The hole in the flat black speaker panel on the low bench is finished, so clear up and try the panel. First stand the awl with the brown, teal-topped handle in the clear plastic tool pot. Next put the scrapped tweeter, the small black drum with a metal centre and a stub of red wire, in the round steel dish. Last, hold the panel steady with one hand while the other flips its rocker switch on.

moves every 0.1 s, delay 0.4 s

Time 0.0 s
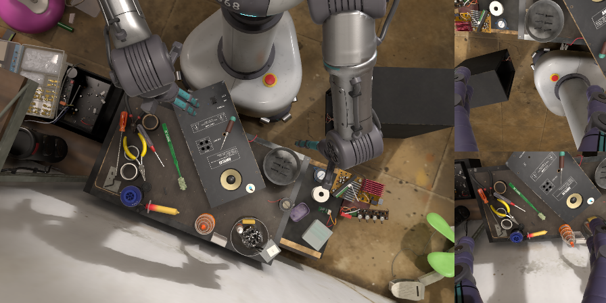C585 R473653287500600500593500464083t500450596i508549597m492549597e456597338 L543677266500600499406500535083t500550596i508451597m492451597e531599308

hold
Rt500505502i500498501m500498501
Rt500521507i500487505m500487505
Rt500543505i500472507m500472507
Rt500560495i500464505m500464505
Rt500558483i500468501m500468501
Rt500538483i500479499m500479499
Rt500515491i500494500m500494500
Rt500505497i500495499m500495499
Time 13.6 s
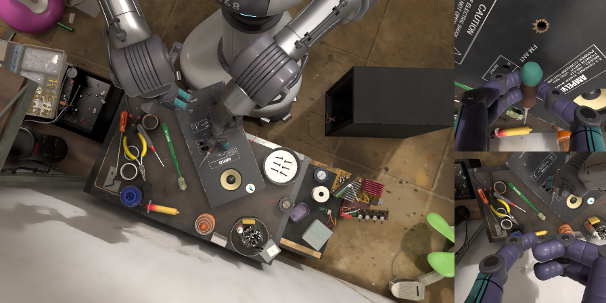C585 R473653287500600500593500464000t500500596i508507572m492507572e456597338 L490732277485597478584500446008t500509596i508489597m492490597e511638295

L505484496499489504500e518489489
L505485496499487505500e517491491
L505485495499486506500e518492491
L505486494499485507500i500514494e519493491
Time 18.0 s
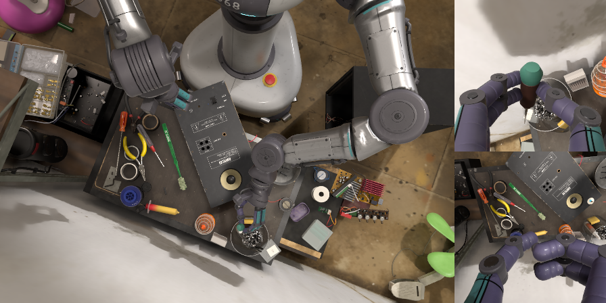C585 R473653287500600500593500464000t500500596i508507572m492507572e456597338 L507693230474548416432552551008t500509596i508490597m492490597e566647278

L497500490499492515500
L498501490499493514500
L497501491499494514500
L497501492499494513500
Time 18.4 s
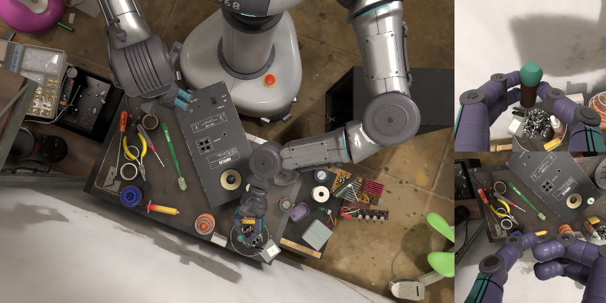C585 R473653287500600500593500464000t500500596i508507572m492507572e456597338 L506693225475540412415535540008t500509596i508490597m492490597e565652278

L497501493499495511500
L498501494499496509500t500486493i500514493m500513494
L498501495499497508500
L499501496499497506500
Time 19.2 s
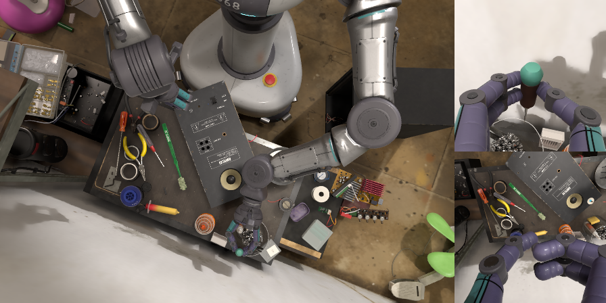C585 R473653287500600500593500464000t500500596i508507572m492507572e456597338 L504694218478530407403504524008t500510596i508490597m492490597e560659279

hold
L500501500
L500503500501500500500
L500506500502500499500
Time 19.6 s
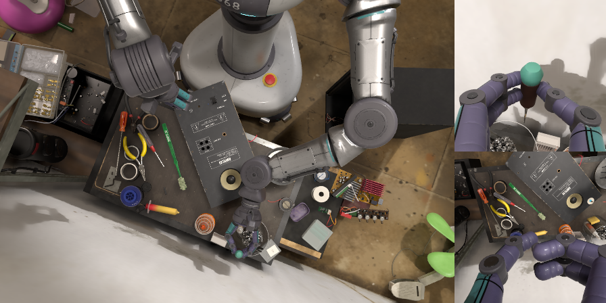C585 R473653287500600500593500464000t500500596i508507572m492507572e456597338 L504695217479528406402500522008t500510596i508490596m492490597e559660279

L500508500502500499500
L500509500502500499500
L500509501502500500500
L500510501503500500500
L500510500503501499500
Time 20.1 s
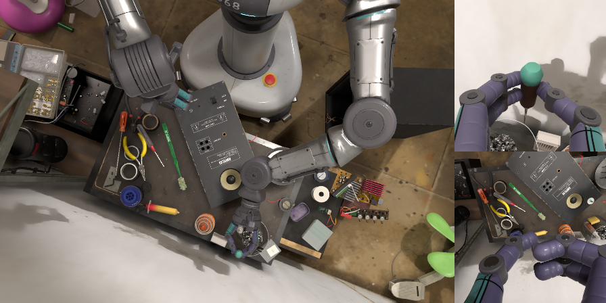C585 R473653287500600500593500464000t500500596i508507572m492507572e456597338 L504696217479530407402500522008t500510596i508490596m492490597e559661279

L500510500502500499500
L500510500502500499500
L500510500502500500500e499507502
L501510500502500500500e499507502
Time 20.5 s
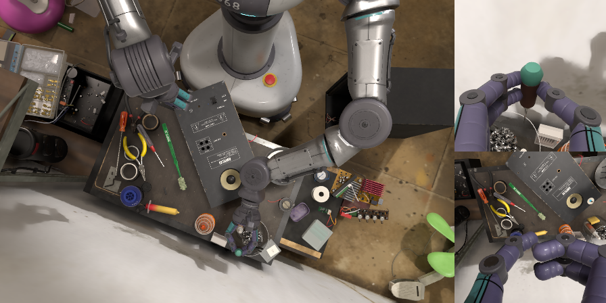C585 R473653287500600500593500464000t500500596i508507572m492507572e456597338 L504700217479533408402500522008t500510596i508490596m492490597e558662279

L500510500503500499500e498505502
L500510500503500499500
L500509500502500500500
L500508500502500500500
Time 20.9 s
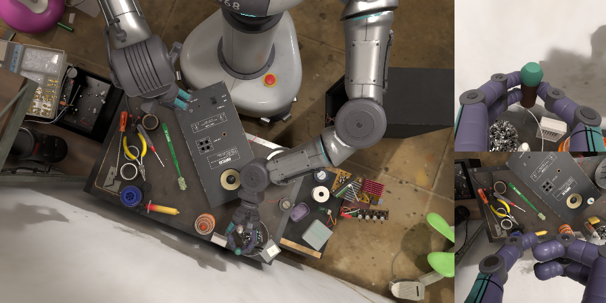C585 R473653287500600500593500464000t500500596i508507572m492507572e456597338 L504705217479536409402500522008t500510596i508490596m492490597e557664280

L500507500
L500505500501500499500
hold
hold
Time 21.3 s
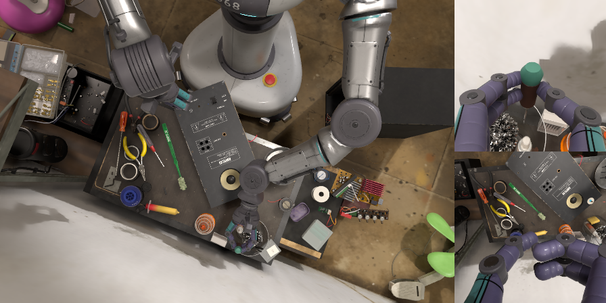C585 R473653287500600500593500464000t500500596i508507572m492507572e456597338 L504709217480540411402500522008t500510596i508490596m492490597e555667280

hold
hold
L501501500
L501502501
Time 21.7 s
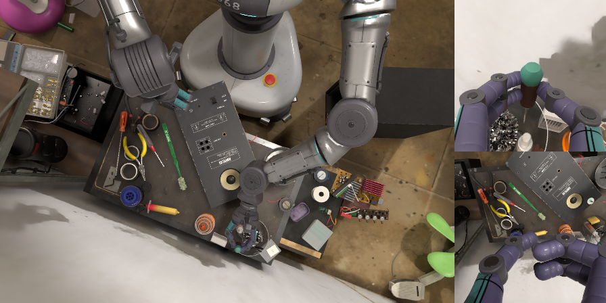C585 R473653287500600500593500464000t500500596i508507572m492507572e456597338 L504712217480542411402500522008t500510596i508490596m492490597e554667280

L500502501
L500503501
L500504501499500501500
L501504501
L501504501
L500505501
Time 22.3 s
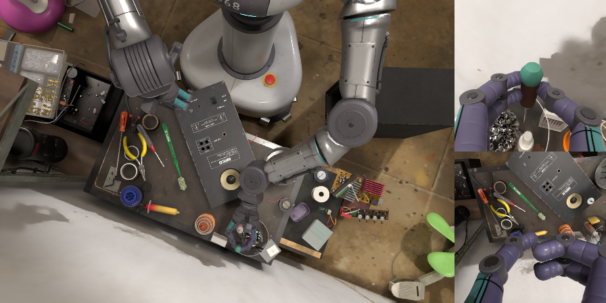C585 R473653287500600500593500464000t500500596i508507572m492507572e456597338 L504712217480542411402500522008t500510596i508490596m492490597e554668281

L500505501499500500500
L500505500
L500505500
L500505501499500500500
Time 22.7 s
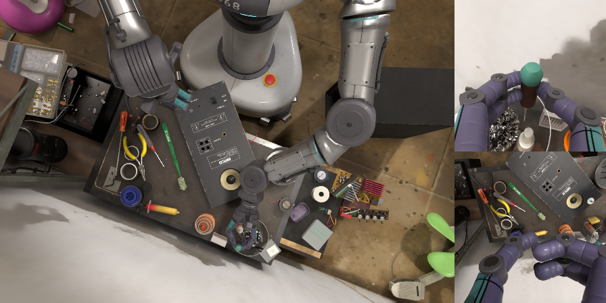C585 R473653287500600500593500464000t500500596i508507572m492507572e456597338 L504714218480541411402500522008t500510596i508490596m492490597e554669281

L500505501
L500505501
L501505500
L501505500
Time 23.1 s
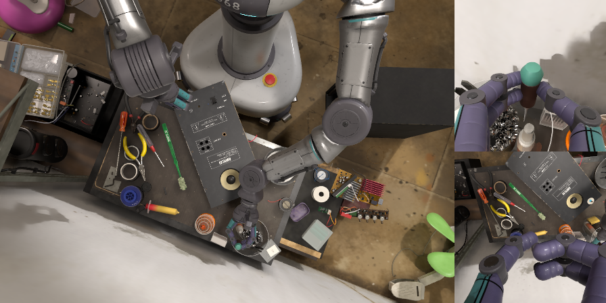C585 R473653287500600500593500464000t500500596i508507572m492507572e456597338 L504717218480540411402500522008t500510596i508490596m492490597e553671282

L500504500499500501500
hold
L499500500500500500500
hold
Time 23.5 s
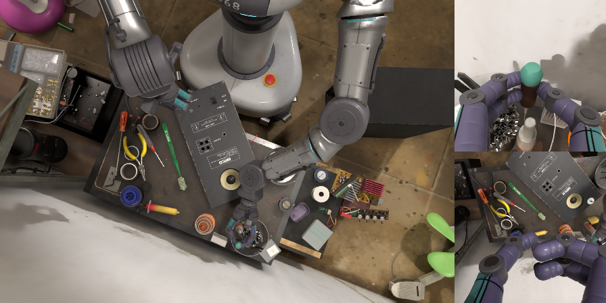C585 R473653287500600500593500464000t500500596i508507572m492507572e456597338 L505719218480539410402500522008t500510596i508490596m492490597e552672282

hold
hold
Lt500493497i500507497m500507497
Lt500501500i500501500m500501500
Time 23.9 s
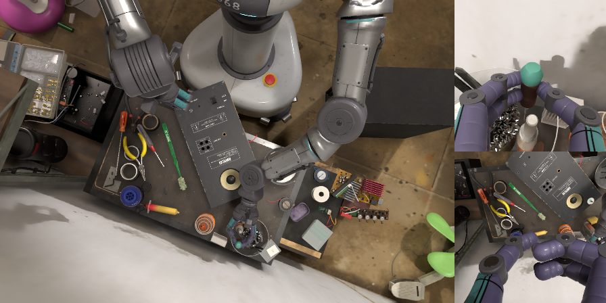C585 R473653287500600500593500464000t500500596i508507572m492507572e456597338 L504720218479538410402499522008t500510596i508490596m492490597e551673283

Li500499500m500499500
hold
Lt500500499i500499500m500499500
Lt500501500i500499500m500499500
Lt500505500i500495500m500496500
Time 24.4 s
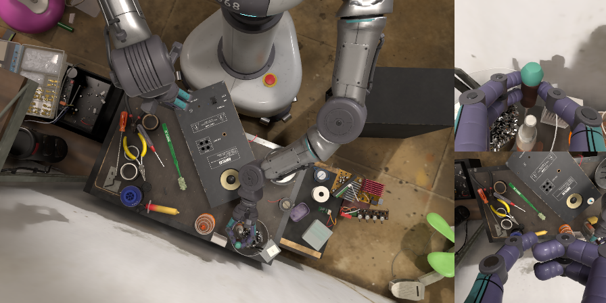C585 R473653287500600500593500464000t500500596i508507572m492507572e456597338 L504720218479539410402500522010t500511596i508490597m492490597e551673283

Li500496500m500496500
Lm500496500
hold
hold
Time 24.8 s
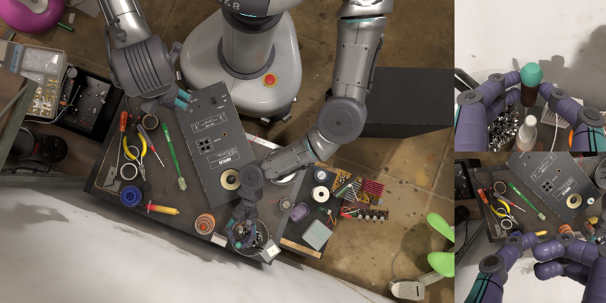C585 R473653287500600500593500464000t500500596i508507572m492507572e456597338 L504720218479539410402500522013t500512596i508488597m492488597e551673283

hold
L501497501
L501494501
L501490501
L501487501
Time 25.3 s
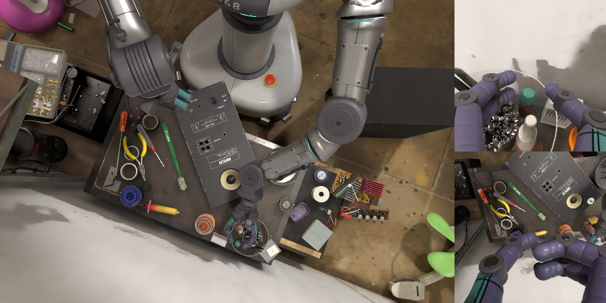C585 R473653287500600500593500464000t500500596i508507572m492507572e456597338 L504720218479539410402500522022t500517596i508484597m492484597e551673283

L503484502
L504483504i500499500
L506483505501499500500
L508484507502498501500t500501500i500499500m500499500
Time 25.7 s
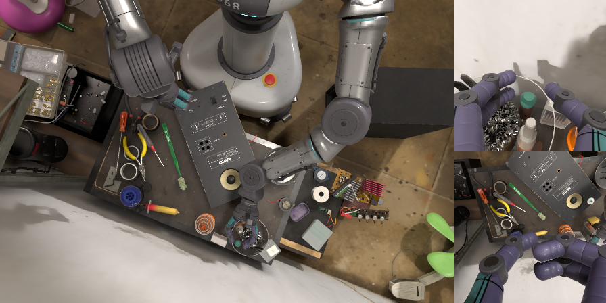C585 R473653287500600500593500464000t500500596i508507572m492507572e456597338 L505717218479539410402500522022t500517596i508484597m492484597e553672282

L509486507503497501500
L510488508505495501500t500502500i500499500m500498500
L510491509506494501500i500499500
L511492509507493502500i500499500
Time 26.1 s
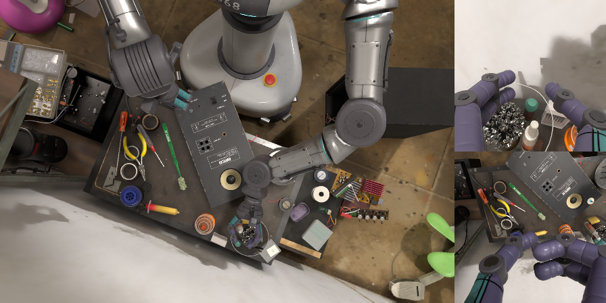C585 R473653287500600500593500464000t500500596i508507572m492507572e456597338 L507710220480539410402499521022t500517596i508483597m492484597e558667281

L511494510509491503500t500502500i500498500m500498500
L512496510510490503500
L512498510510490502500t500503500i500497500m500497500
L512499510510490502500t500501500i500498500m500499500
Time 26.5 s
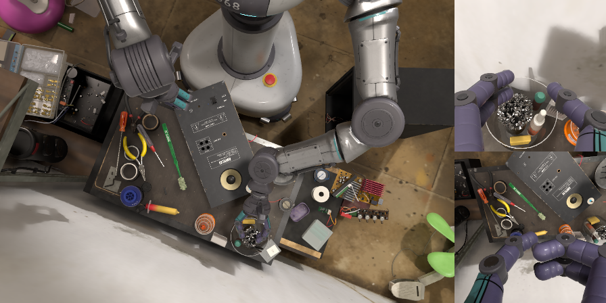C585 R473653287500600500593500464000t500500596i508507572m492507572e456597338 L511705224486546412401496514025t500519596i508482597m492482597e563663280

L512501510510490503500t500503500i500497500m500497500
L511502509510490503500t500501500i500498500m500499500
L511504509510489502500t500503500i500497500m500497500e505502502
L511505509510489502500t500501500i500499500m500499500
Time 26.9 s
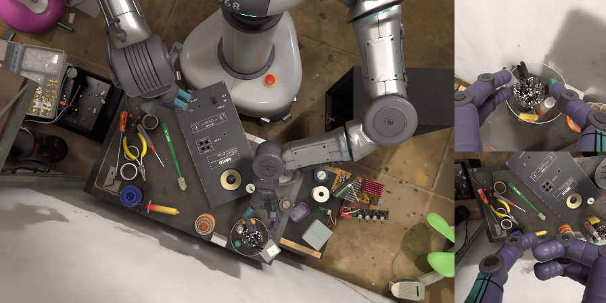C585 R473653287500600500593500464000t500500596i508507572m492507572e456597338 L517704228496558418400491498030t500521596i508480597m492480597e567660280

L511507509510490503500t500504500i500497500m500496500
L510508509510490503500t500502500i500499500m500498500
L510509508510490503500t500504500i500496500m500496500
L509510507510490502500t500501500i500498500m500499500
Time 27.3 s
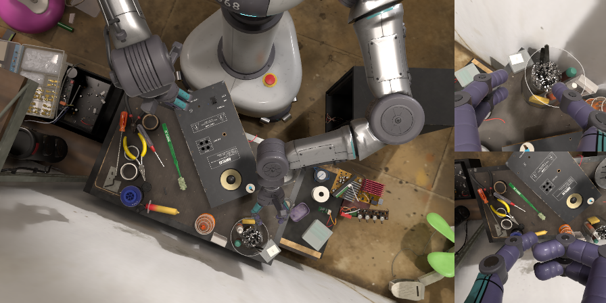C585 R473653287500600500593500464000t500500596i508507572m492507572e456597338 L522706233506569428402489481034t500523596i508478597m492478597e569659280

L508511507510490502500t500504500i500496500m500496500
L507512506511489503500t500501500i500498500m500498500
L507512505511489503500t500504500i500496500m500496500
L507513504510490503500t500501500i500498500m500499500
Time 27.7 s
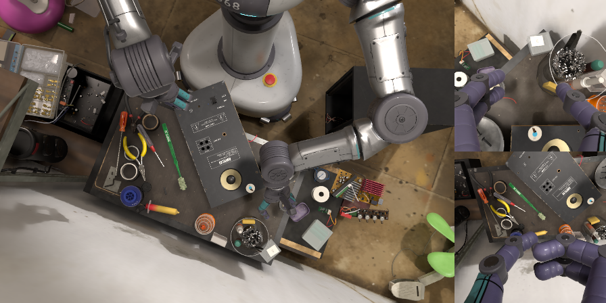C585 R473653287500600500593500464000t500500596i508507572m492507572e456597338 L526710236512580441407488465040t500526596i508475597m492475597e570660281

L506514504510490502500t500504500i500496500m500496500
L505515503510490502500t500502500i500498500m500498500
L505515502509491502500t500503500i500497500m500496500
L505515501507492502500m500498500
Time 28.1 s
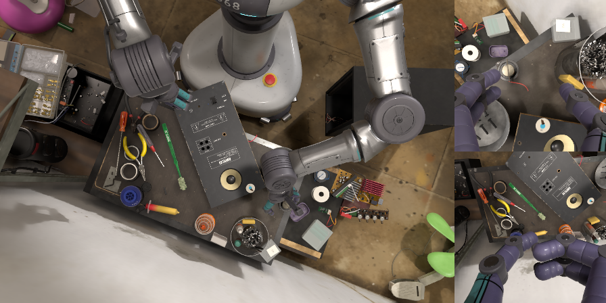C585 R473653287500600500593500464000t500500596i508507572m492507572e456597338 L529715239517588457414491449046t500529596i508472597m492472597e570661281

L504516500506493502500t500502500i500498500m500498500
L503517500505495502500
L503517500504496501500t500502500i500498500m500498500
L502515499503497501500m500499500
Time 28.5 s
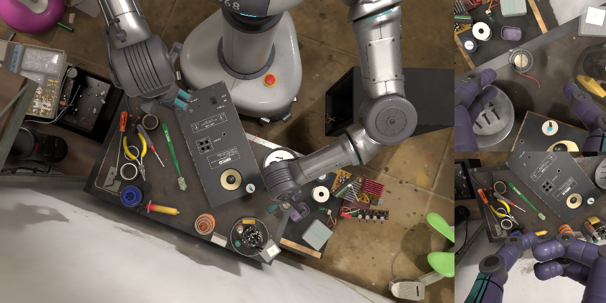C585 R473653287500600500593500464000t500500596i508507572m492507572e456597338 L532722240519594472423497437051t500532596i508469597m492469597e568664281

L502513498t500501500
L502511498
L502508499
L501505500
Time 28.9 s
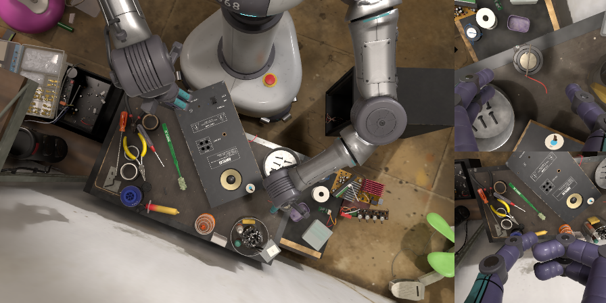C585 R473653287500600500593500464000t500500596i508507572m492507572e456597338 L533729240519596480428500431055t500533596i508467597m492467597e565667282

hold
L500501500
hold
hold
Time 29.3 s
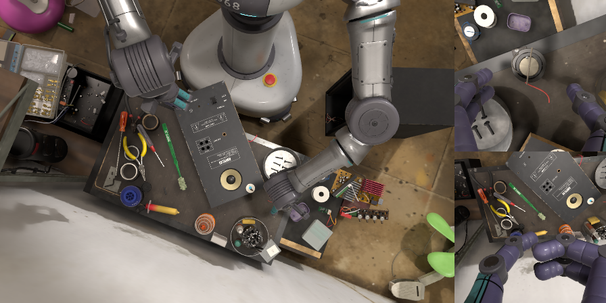C585 R473653287500600500593500464000t500500596i508507572m492507572e456597338 L534734240518596481428500430056t500534596i508467597m492467597e563669282

L500501499t500498500i500501500m500501500
L501504499i500500499m500500499
L501507499t500493500i500504500m500504500
L502508499t500499500i500501500m500501500
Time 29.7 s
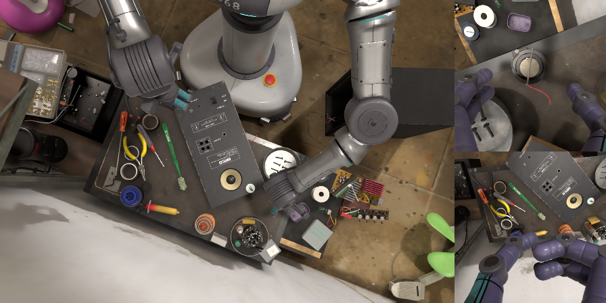C585 R473653287500600500593500464000t500500596i508507572m492507572e456597338 L534734240518596481428500430056t500534596i508467597m492467597e563670282

L502509498i500502500m500502500
L502510498t500494500i500506500m500507500
L502510499t500501500i500501500m500501500
L501509499t500501500m500499500
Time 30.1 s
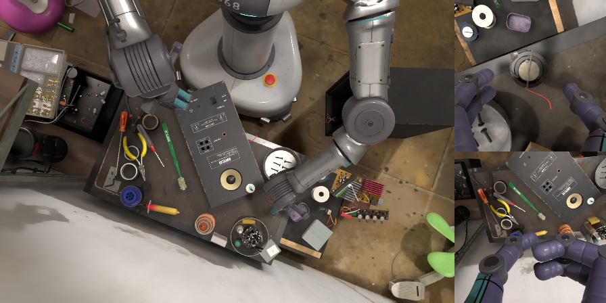C585 R473653287500600500593500464000t500500596i508507572m492507572e456597338 L534737239518596481428500430050t500530596i508468597m492469597e562671282

L502510498
L502510498
L502507499
L500505499
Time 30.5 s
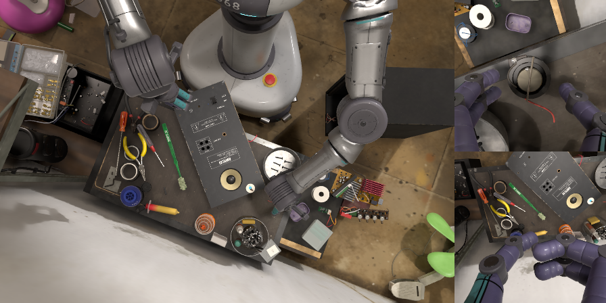C585 R473653287500600500593500464000t500500596i508507572m492507572e456597338 L535741239518596481428500430046t500529596i508471597m492472597e560673283

L500503499
hold
hold
Lt500499500i500502500m500502500
